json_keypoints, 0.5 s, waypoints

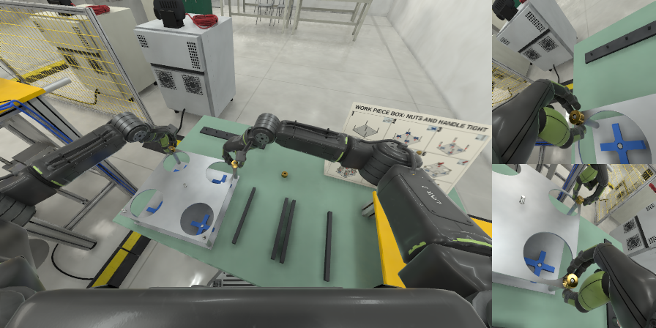R 486 42 105, -1 -1 -100, 52 85 -2, 27, tips 15 26 124, 24 68 125, 6 68 125, -9 40 64, -21 39 58. L 563 305 105, 1 -1 -100, -100 -3 -1, 27, tips 16 -26 124, 23 -67 125, 6 -68 125, -10 -40 64, -21 -39 58. Base. Head 0 52. Camera 99 2 591, 62 0 -79, 0 -100 0
{"right": {"points": [487.5, 43.3, 225.2, 473.9, 22.1, 105.6, 498.1, 61.9, 104.9], "thumb": [15.2, 26.2, 123.9], "index": [23.9, 67.8, 125.3], "middle": [6.3, 67.8, 125.2], "ring": [-9.3, 39.5, 64.2], "little": [-21.1, 38.7, 58.0]}, "left": {"points": [561.7, 305.6, 225.0, 539.0, 304.0, 104.8, 586.0, 305.3, 105.2], "thumb": [16.1, -25.8, 124.0], "index": [23.4, -67.3, 124.8], "middle": [5.9, -68.3, 125.3], "ring": [-9.9, -40.3, 63.9], "little": [-21.4, -39.0, 57.7]}, "base": [0.0, 0.0, 0.000], "head": [-0.001, 0.902]}

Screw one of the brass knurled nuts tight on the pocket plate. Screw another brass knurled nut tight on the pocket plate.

{"right": {"points": [490.4, 42.3, 225.2, 489.2, 23.8, 105.3, 486.7, 60.2, 105.2], "thumb": [15.3, 31.2, 124.2], "index": [23.9, 60.8, 125.5], "middle": [6.3, 64.0, 125.5], "ring": [-10.3, 40.5, 66.2], "little": [-21.1, 38.7, 60.0]}, "left": {"points": [565.0, 305.9, 225.0, 554.0, 292.0, 105.0, 579.1, 317.3, 105.0], "thumb": [15.3, -31.7, 124.5], "index": [23.5, -62.0, 125.6], "middle": [6.2, -61.2, 125.4], "ring": [-9.5, -39.9, 65.1], "little": [-20.9, -39.0, 59.1]}, "base": [-0.4, 0.2, 0.000]}
